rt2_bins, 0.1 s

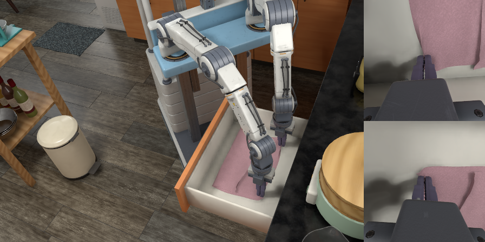R 841 -99 715, 7 -6 -100, -71 -70 -1, 2. L 674 73 715, -5 6 -100, -71 -70 0, 2. Camera 1457 -400 1889, -67 9 -74, 31 94 -16

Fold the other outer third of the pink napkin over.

0 126 125 134 128 128 128 247 125 126 134 128 128 128 248
